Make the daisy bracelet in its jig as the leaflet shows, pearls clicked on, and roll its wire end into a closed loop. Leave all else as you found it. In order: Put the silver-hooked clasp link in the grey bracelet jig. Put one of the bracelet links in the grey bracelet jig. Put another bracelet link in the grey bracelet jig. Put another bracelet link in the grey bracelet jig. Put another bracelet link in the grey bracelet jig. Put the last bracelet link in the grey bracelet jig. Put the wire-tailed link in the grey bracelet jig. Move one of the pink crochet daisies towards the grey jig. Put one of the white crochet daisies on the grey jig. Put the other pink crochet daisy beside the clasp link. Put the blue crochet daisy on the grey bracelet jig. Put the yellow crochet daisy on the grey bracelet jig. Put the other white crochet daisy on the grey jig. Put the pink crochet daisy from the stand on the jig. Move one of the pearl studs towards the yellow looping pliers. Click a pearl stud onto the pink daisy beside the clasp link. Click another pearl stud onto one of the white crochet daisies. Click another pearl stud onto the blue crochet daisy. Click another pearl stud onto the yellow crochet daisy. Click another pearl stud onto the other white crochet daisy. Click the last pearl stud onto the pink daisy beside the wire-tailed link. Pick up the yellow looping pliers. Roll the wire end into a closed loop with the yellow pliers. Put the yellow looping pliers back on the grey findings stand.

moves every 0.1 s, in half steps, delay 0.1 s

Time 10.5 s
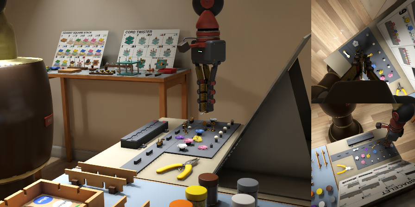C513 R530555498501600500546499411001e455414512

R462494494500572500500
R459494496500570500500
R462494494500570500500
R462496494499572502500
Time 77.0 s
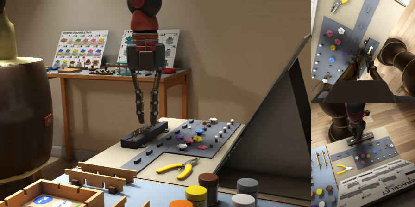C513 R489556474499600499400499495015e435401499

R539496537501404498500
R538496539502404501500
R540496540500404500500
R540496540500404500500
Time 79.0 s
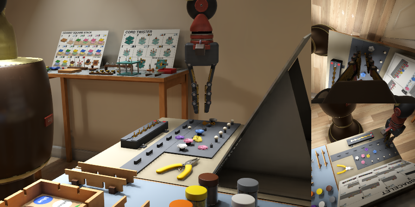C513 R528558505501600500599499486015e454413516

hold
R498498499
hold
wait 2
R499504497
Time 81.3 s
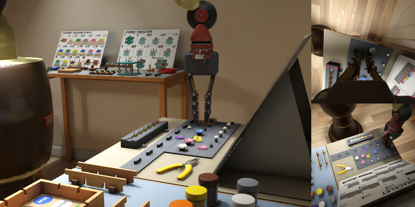C513 R528564505501600500599499486015e456417516

R497498491
R497498489
R497498489
R497500491
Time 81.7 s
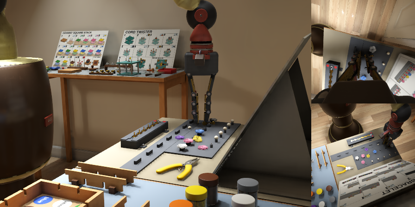C513 R528564504501600500599499486015e456417515

R497500491
hold
R498500493
R497500495
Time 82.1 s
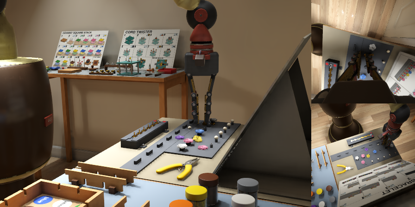C513 R528564502501600501599499486015e456417514

R495498496
R496494499
R496490501500498500500
R499488502500486500500
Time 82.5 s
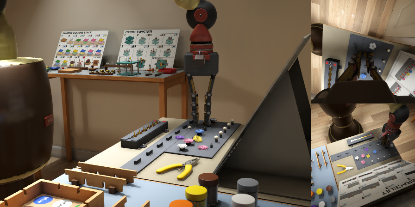C513 R527564501501600501599499486015e456417514

R499488502500472500500
R502488501500464500500
R502490501500460500500
R501492503500460500500
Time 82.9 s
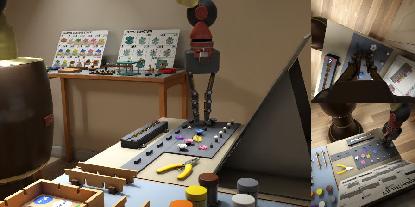C513 R528562502501600501600499502015e455416514

R499494502500460500500
R501496503500462500500
R501496503500462500500
R501496503500468500500
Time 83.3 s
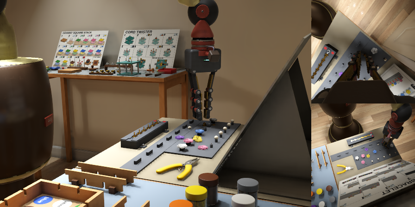C513 R529561502500600501595500530015e455416514

R500496500501474498500
R500498500501484498500
R498498499
R498496499
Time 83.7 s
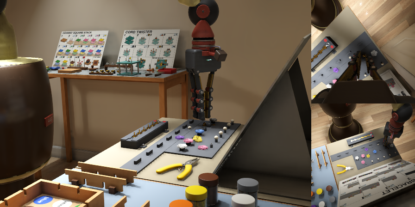C513 R530561503501600501588499548015e455416515

hold
hold
hold
R499500502500510500500
R501504504500518500500
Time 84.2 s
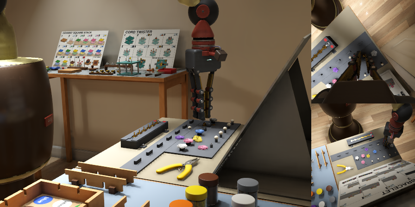C513 R530561503501600501588499548015e455416515

R500510506500518500500
R499512504500514500500
R497512501
R498510499
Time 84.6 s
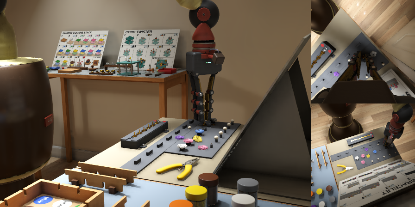C513 R530564504500600501593499538015e457418515

R498508499
R498504499500500500485
R498500499
hold
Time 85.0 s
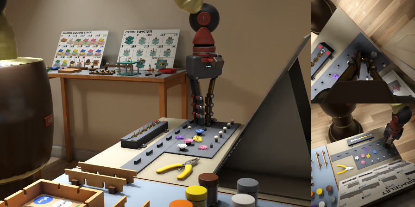C513 R530566504500600501593499537015e457420515

hold
hold
hold
hold
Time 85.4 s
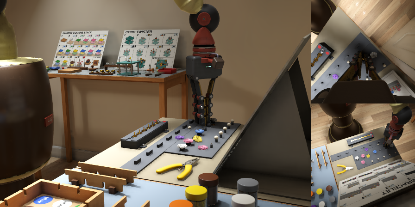C513 R530566504500600501593500537007e458420515

hold
R498494499
R497482497
R497468497500502500500
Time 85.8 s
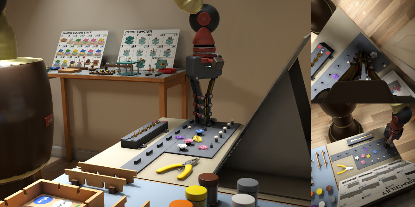C513 R530566504500600501593500537006e457420515

R494470494500514500500
R488478490500530500500
R476474482500556500500
R471460474500576500500
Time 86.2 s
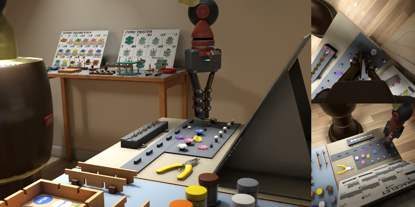C513 R529561503500600500596500527006e455416515

R465464470500588500500
R465480470502590501500
R465494470500590500500
R467496471499590502500
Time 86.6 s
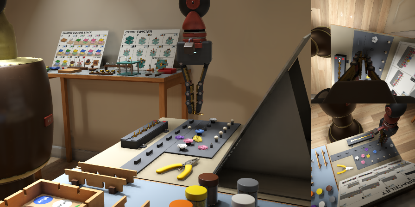C513 R522556497501600500595499469006e450410512

R465498470499590502500
R465496470500590500500
R465496472500590500500
R465496472500590500500
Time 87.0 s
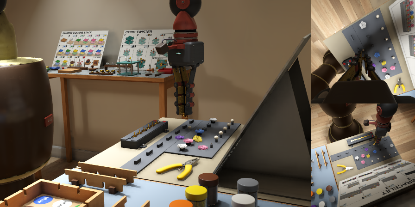C513 R514556492501600500557499418006e446408509

R467498473499588502500
R465498472499588502500
R465496472500590500500
R463496471498590499500
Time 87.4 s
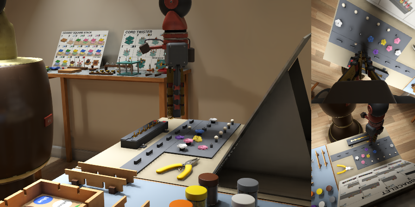C513 R507556487500600499497499400006e443405506

R463498471500590500500
R467496473500590500500
R465498472499590502500
R467500473499590502500
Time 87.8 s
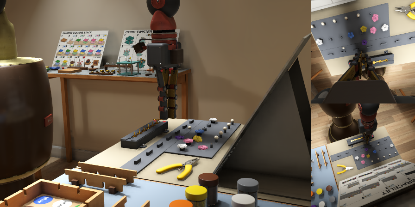C513 R500556482500600499437500422006e439403503

R467498473500590500500
R467496471498590499500
R467494473498590499500
R465496472500590500500
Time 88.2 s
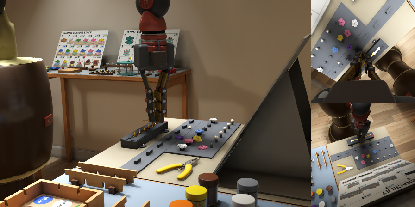C513 R494556477499600499403499476006e436402500

R464496474500590500500
R465498472500590500500
R467498473499590502500
R464500474499590502500
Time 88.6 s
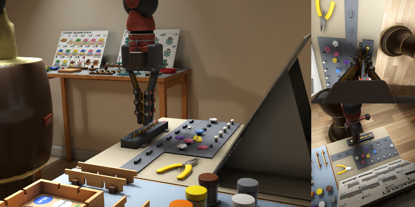C513 R487556471499600500408499539006e432401497

R464500474498590499500
R464502474498588499500
R468502475500584500500
R472502476499576502500
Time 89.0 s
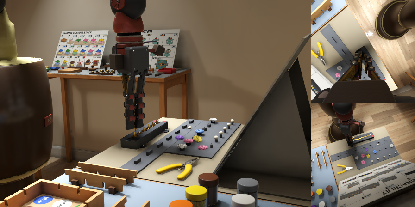C513 R481556465499600500450499587006e429400494

R478500483497556501500
R484498491498534499500
R492500498500516500500
R497502501500506500500
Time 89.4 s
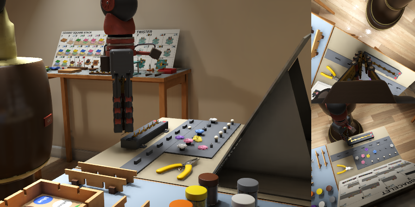C513 R477557460499600501490499599006e427400491

hold
R499500504
hold
hold
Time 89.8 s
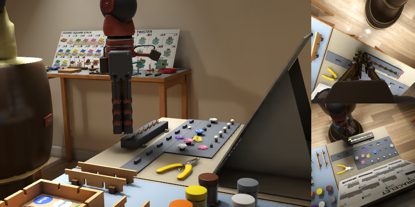C513 R477558460499600501492499600006e427400491

hold
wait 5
R499496504
hold
hold
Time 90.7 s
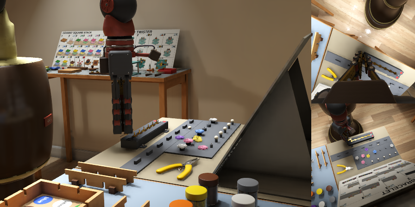C513 R477558461499600501492499600006e427400491

hold
R501498503
R505500504
R507502504
R505502504
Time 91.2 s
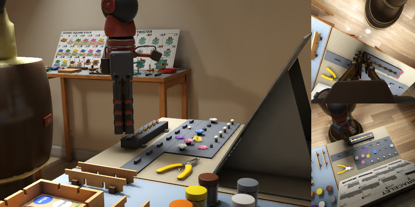C513 R478559461499600501492499600006e428401491

R503498503
hold
hold
hold
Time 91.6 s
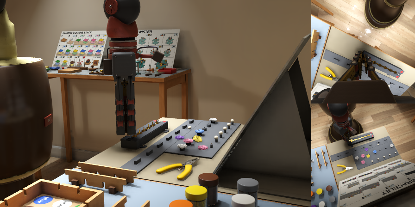C513 R478559461499600501492499600006e429401491

R497498501
R498498499
R498500499
R500502500
R499506502
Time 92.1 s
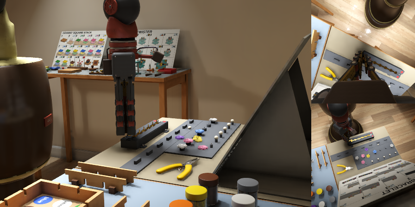C513 R478559461499600501492499600006e429402491

R499506502
R497506503
R497504503
R495502503
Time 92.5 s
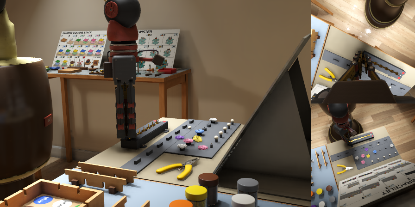C513 R479561461499600501492499600006e430403490

R497500501
hold
R500502500
hold
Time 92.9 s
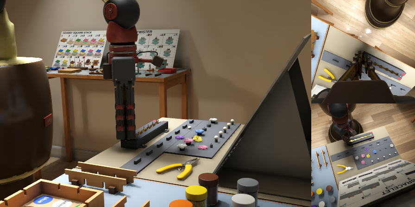C513 R478562461499600501492499600006e430403490

hold
R499502502
R497496501
R497498501
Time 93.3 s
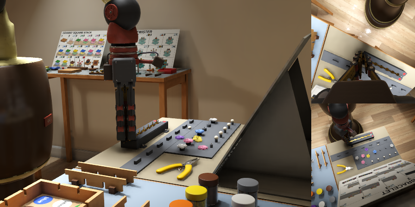C513 R479562461499600501492499600006e430404490

hold
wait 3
R499498502500500500515
R499498502500502500507
hold
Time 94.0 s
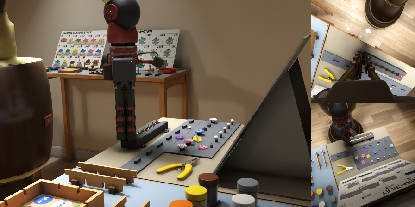C513 R479562461499600501492499600006e430404490

hold
hold
hold
R497496501
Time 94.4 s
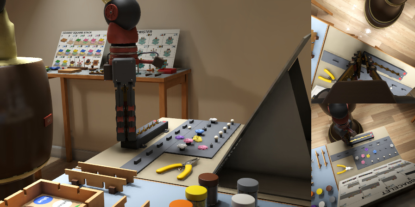C513 R479562461499600501493499600013e430404490

R497486501
R499472502500498500518
R514468502500492500500
R530474503500486500500
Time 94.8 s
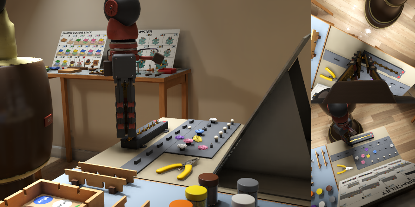C513 R479559461499600501492499600013e429402491

R560482502500474500500
R585484502500462500500
R602488503500454500500
R606492504501452498500
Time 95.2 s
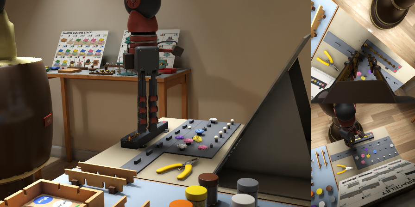C513 R493556461499600501471499596031e433403492

R597502505501456498500
R584508508501460498500
R559508506499470497500
R536504505499482497500
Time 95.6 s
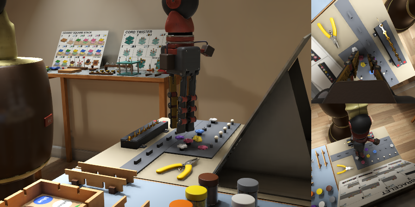C513 R512557462498600501443498582031e444411492

R516504503501492498500
R504506501
R498508499
R497504501
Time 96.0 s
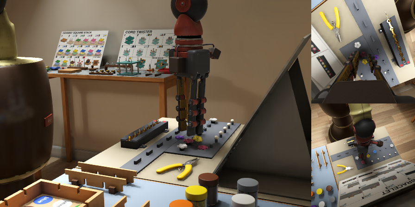C513 R516559462499600501439499579031e447415492

hold
hold
hold
R497506501
R497516501
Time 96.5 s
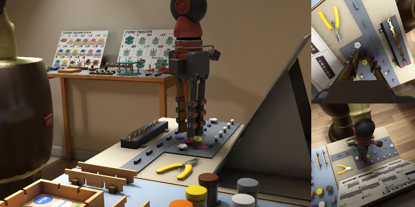C513 R516560462499600501439499579031e447415492

R497520503
R499516502
R499510502
R497506501
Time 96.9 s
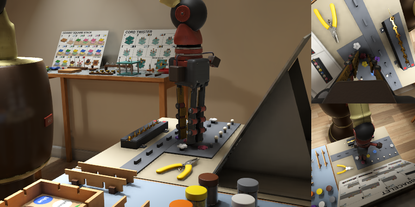C513 R516564462499600501439499579031e449418491

hold
R497498501
R497496501498500499469
hold
hold
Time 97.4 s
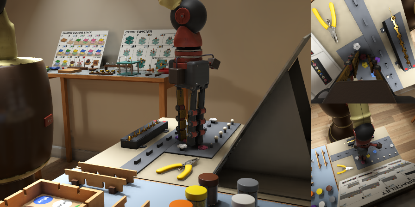C513 R515565462499600500439499579031e449418491

R499498502
hold
hold
hold
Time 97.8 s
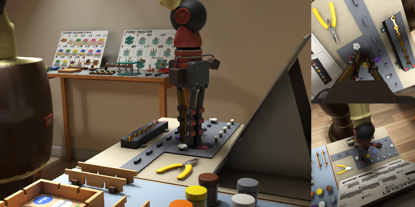C513 R515565462499600500439499579019e449418491

hold
R498494499
R497480501
R497466503
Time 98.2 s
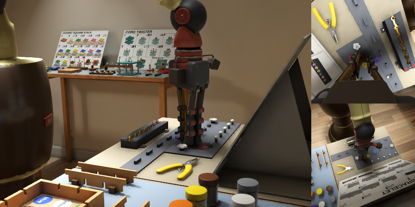C513 R515565462499600500439499579018e449418491

R489460515500496500500
R477466533500490500500
R462470559500484500500
R449474580500480500500
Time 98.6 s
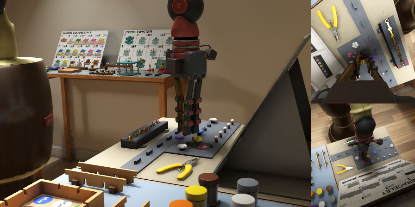C513 R514559465499600500436500577018e446413494

R440484590501476503500
R439494588501474503500
R442502582502476501500
R451506575502480501500
